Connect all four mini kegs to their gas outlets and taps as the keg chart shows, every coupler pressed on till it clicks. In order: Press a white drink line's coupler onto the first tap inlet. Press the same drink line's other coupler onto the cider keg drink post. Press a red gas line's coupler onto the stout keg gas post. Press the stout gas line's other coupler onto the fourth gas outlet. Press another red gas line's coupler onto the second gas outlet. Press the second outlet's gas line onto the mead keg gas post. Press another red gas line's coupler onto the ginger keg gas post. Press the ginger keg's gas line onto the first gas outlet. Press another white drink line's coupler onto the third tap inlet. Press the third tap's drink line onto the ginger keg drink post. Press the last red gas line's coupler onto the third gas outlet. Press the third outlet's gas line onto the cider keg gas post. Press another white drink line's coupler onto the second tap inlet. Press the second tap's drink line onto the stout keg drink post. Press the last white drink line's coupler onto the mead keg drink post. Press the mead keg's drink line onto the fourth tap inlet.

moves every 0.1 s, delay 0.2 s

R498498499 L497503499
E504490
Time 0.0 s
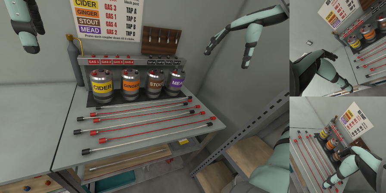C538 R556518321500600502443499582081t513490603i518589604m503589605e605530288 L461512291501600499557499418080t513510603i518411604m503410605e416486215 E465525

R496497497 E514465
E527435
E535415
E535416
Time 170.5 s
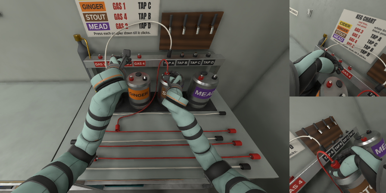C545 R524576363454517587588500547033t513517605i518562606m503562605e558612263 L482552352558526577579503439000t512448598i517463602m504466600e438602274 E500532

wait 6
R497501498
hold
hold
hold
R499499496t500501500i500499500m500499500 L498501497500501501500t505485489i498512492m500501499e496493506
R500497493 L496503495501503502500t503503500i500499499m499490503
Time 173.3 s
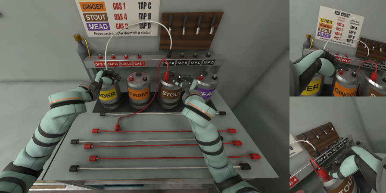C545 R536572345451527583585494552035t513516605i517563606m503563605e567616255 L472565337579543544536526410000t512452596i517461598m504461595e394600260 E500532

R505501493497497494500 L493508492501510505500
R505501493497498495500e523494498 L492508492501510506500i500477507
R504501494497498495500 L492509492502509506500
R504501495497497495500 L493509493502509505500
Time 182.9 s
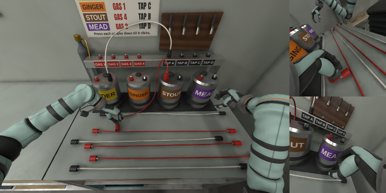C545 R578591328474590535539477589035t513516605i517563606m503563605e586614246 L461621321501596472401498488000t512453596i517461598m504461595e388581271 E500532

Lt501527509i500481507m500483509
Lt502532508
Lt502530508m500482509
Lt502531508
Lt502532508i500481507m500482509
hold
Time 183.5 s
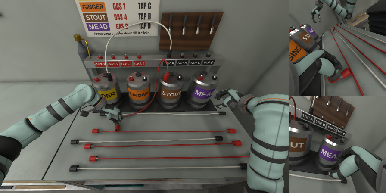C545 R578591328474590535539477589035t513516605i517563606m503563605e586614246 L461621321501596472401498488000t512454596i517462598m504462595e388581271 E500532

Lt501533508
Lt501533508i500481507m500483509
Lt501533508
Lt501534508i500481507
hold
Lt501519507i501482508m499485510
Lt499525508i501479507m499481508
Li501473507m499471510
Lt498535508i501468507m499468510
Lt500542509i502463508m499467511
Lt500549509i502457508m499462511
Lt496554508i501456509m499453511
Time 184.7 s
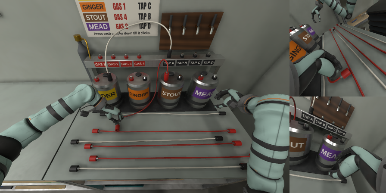C545 R578591328474590535539477589035t513516605i517563606m503563605e586614246 L461621321501596472401498488000t512453596i517461598m504460594e388581271 E500532

Lt500554508i502452507
Lt499551508i500456503
Lt503525496i499485496m501483499
Lm501494499
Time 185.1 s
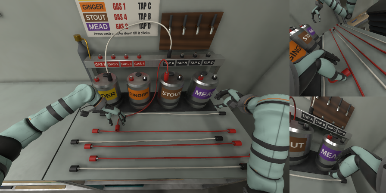C545 R578591328474590535539477589035t513516605i517563606m503563605e586614246 L461621321501596472401498488070t511499606i519416606m503417606e388581271 E500532

hold
Li500499500
Lm500499500
hold
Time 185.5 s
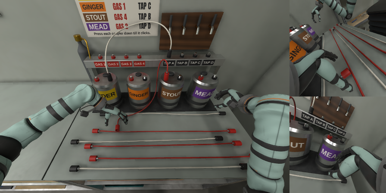C545 R578591328474590535539477589035t513516605i517563606m503563605e586614246 L461621321501596472401498488080t513510603i518411604m504411605e388581271 E500532

hold
hold
L499502499t500489501i500505501m500506500
L499504499t500484501i500511501m500511500
L498506498t500484501i500512501m500512500
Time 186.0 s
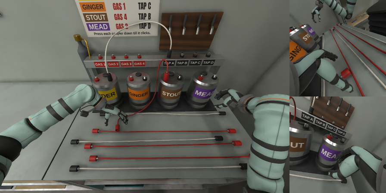C545 R578591328474590535539477589035t513516605i517563606m503563605e586614246 L461621321501596472401498488080t513508604i518412605m504412605e389581271 E500532

L498508497500499500500t500486500i500512500m500512500
L498509498t500488500i500511500m500512500
L498510498t500494500i500511500m500512500
L499511498500499499500t500498500i500506500m500507500
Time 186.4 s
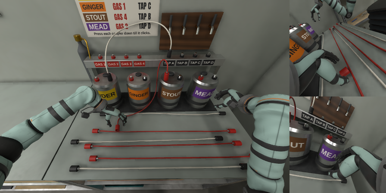C545 R578591328474590535539477589035t513516605i517563606m503563605e586614246 L461624321501596472401497487049t513489604i518428606m504427605e389583270 E500532

L499511498t500489499i500505500m500502500
L498509498t500499500i500502500m500502500
L498507498501499500500t500495499i500506499m500504499
L499505498t501484496i499514497m500509498
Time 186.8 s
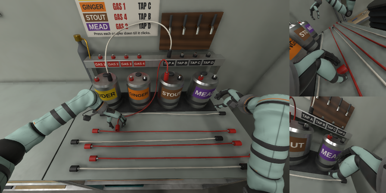C545 R578591328474590535539477589035t513516605i517563606m503563605e586614246 L461629321502596472401498486034t513482604i518435606m504434605e389585269 E500532

L499504498t500499500i500502500m500501500
Lt499506501i500496501m500499501
L498501499t499510502i501493501
Li500497500
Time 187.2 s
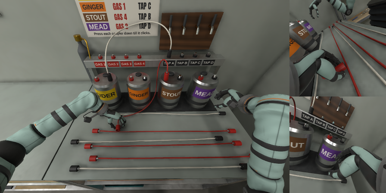C545 R578591328474590535539477589035t513516605i517563606m503563605e586614247 L461630321502596472401498486027t513479604i518440605m504439605e389586269 E500532

Lt500502500m499498501
hold
Lm499497501
hold
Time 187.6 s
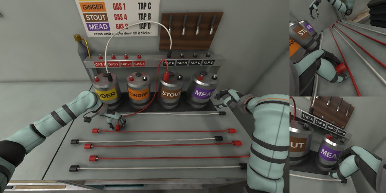C545 R578591328474590535539477589035t513516605i517563606m503563605e586614247 L461630321502596472401498486034t512485604i518437605m504438605e389586269 E500532

hold
hold
hold
hold
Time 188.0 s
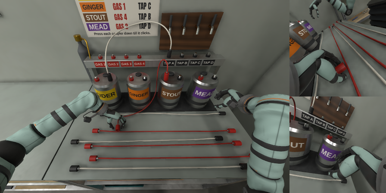C545 R578591328474590535539477589035t513516605i517563606m503563605e586614247 L461630321502596472401498486034t512484604i518437605m503438605e389586269 E500532

Lm500497500
hold
hold
Lm500497501
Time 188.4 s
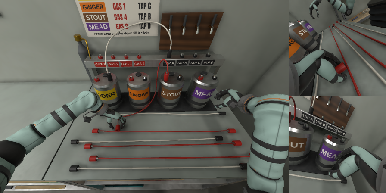C545 R578591328474590535539477589035t513516605i517563606m503563605e586614247 L461630321502596472401498486035t512484604i518437605m503437605e389586269 E500532

Lm500498501
Lt500496500i500504500m500503501
L500501498m500504500
L500500498t500496500i500504500m500505500
Lt500496500i500504500m500505500
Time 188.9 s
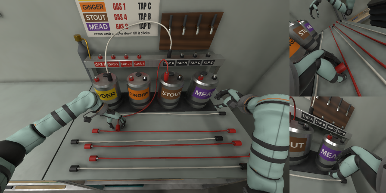C545 R578591328474590535539477589035t513516605i517563606m503563605e586614247 L461630321502596472401498486030t512482604i518440605m503438605e389586269 E500532

Li500504500m500505500
L499501499t500497500i500504500m500505500
Lt500496500i500504500m500505500
Li500505500m500505500
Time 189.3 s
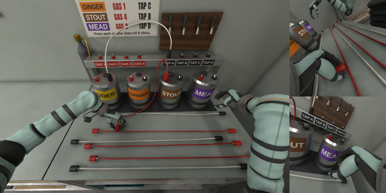C545 R578591328474590535539477589035t513516605i517563606m503563605e586614246 L461630321502596472401498486021t513478604i518444605m503444605e390586269 E500532

Lt500499500i500501500m500501500
Lt501493498i500504499m500502499
Lt501486496i500507497m500503498
Lt502483495i500510497m500505498
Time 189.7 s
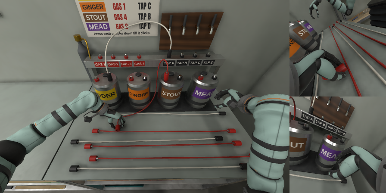C545 R578591328474590535539477589035t513516605i517563606m503563605e586614246 L461630321502596472401498486019t513478605i518446606m503446605e390586269 E500532

hold
Li499510497m500506498
Li499511497
L498498498
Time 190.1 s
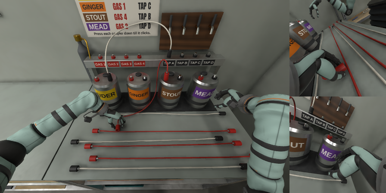C545 R578591328474590535539477589035t513516605i517563606m503563605e586614246 L461630321502596472401498486017t513476604i518446605m503447605e390586269 E500532

L499494498
L499488498502500500500
L499481497503500500500
L499476496504500500500
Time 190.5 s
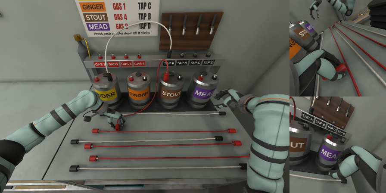C545 R578591328474590535539477589035t513516605i517563606m503563605e586614246 L461627321502596473401498486017t513477604i518447605m503447605e389584269 E500532

L498474497504500500500
L499474498505500500500
L500476499507500501500
L500477499509500501500
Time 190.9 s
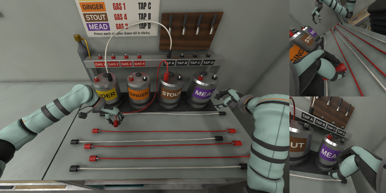C545 R578591328474590535539477589035t513516605i517563606m503563605e586614246 L461615320501598480401498486017t513477604i518447605m503447605e385579269 E500532

L501479499510500501500
L503481500511500501500
L505482501511500501500
L506483502510500501500
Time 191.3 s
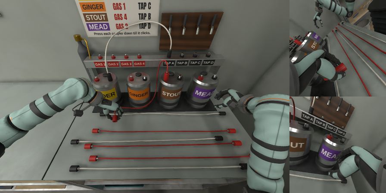C545 R578591328474590535539477589035t513516605i517563606m503563605e586614246 L463606321498600496401497485017t513477604i518447605m503447605e383574269 E500532

L506483503510500501500
L506484503511500501500
L506484502511500501500
L507484502510500501500t500484495m501505498
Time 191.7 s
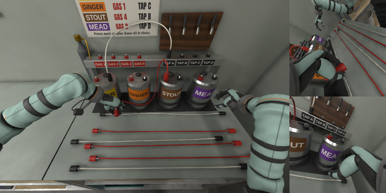C545 R578591328474590535539477589035t513516605i517563606m503563605e586614246 L466598323496599512401497485017t513477604i518447605m503447605e383571270 E500532

L507485503510500501500
L508486503511500501500
L508485503511500501500
L508485503511500501500
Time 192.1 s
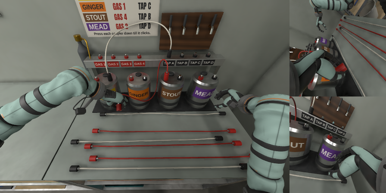C545 R578591328474590535539477589035t513516605i517563606m503563605e586614246 L470590326493596527401497485017t512476604i518447605m504447605e385568273 E500532

L509485503511500501500
L508485504510500501500
L507485504510500501500
L507485503511500501500
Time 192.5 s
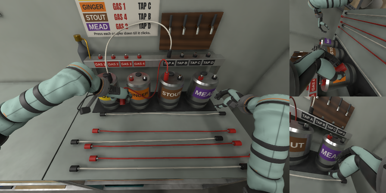C545 R578591328474590535539477589035t513516605i517563606m503563605e586614247 L475583328491590542401497485017t512476604i518447605m504446605e387566276 E500532

L507483503511500501500t503484495i499510496
L506481504511500501500
L506480504511500501500
L506481505511501501500
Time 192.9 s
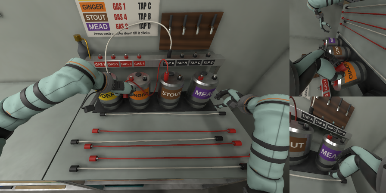C545 R578591328474590535539477589035t513516605i517563606m503563605e586614246 L479575331489582557401497484017t512476604i517447605m504447605e390563279 E500532

L508480506511501501500
L509480506511500501500
L508480505511500501500
L507480505510500501500
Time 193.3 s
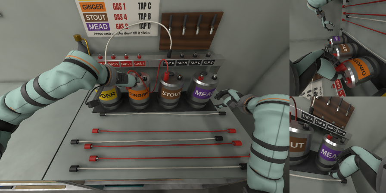C545 R578591328474590535539477589035t513516605i517563606m503563605e586614246 L483566335487571569401497485017t513476604i517447605m504447605e394560282 E500532

L506481505510500501500e528501515
L507482506511500501500
L507483508511500501500
L507484508511500501500
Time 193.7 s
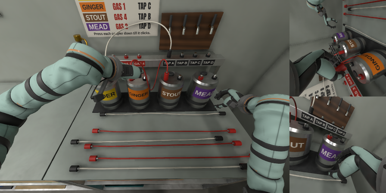C545 R578591328474590535539477589035t513516605i517563606m503563605e586614247 L487557338486559580401497484017t513476604i517447605m504447605e399559286 E500532

L506485508511500501500
L506486508511500501500
L505488508511501501500
L504490509511501501500
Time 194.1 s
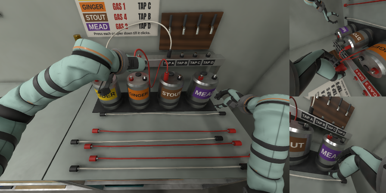C545 R578591328474590535539477589035t513516605i517563606m503563605e586614246 L490549343484545588401497484017t513476604i517447605m504447605e404558288 E500532

L504493509511500501500
L504496510510500501500
L504498511507500501500
L503501513504500500500
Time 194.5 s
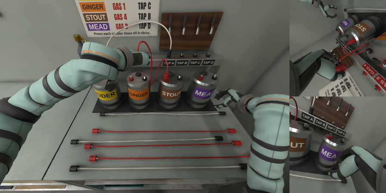C545 R578591328474590535539477589035t513516605i517563606m503563605e586614246 L493546348484530594401497484017t513476604i517447605m504447605e406560289 E500532

L501502517
L500502521
L499503524
L497504527t501485496m500506498
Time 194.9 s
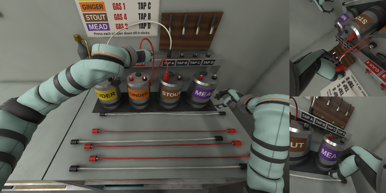C545 R578591328474590535539477589035t513516605i517563606m503563605e586614246 L495546357484526595401497484017t513476604i517447605m504447605e409560290 E500532

L496505530
L496505532
L494506533
L493507532
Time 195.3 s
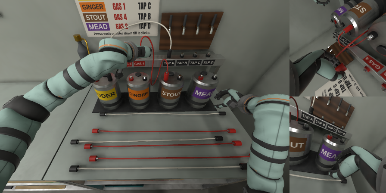C545 R578591328474590535539476589035t513516605i517563606m503563605e586614246 L494548371484526595401497484017t513476604i517447605m504447605e412559291 E500532

L493508530
L494508527
L494508525
L495509522
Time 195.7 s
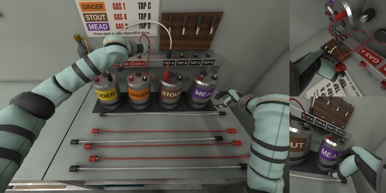C545 R578591328474590535539477589035t513516605i517563606m503563605e586614246 L492551386484526595401497484016t513476604i517448605m504447605e417557292 E500532

L495512517
L495512511
L496510505
L497507501
